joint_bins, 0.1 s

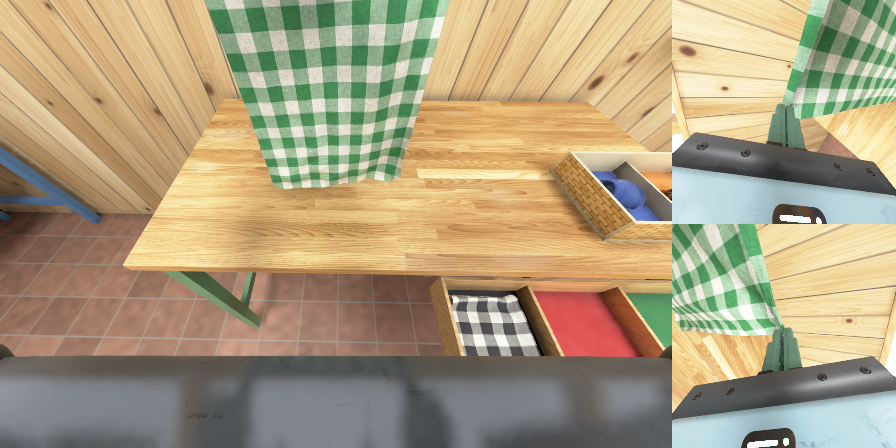R joints 149 27 -71 90 -117 93 -33, 611 -136 1304, 86 0 -50, 50 0 86, 3. L joints 154 32 -77 92 -113 89 -33, 609 161 1304, 86 0 -50, -50 0 -86, 0. Torso joints 356. Base. Head 0 55. Camera 204 0 1246, 57 0 -82, 0 -100 0

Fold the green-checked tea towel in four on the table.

128 128 128 128 128 128 128 12 128 128 128 128 128 128 128 0 128 127 128 128 128 128
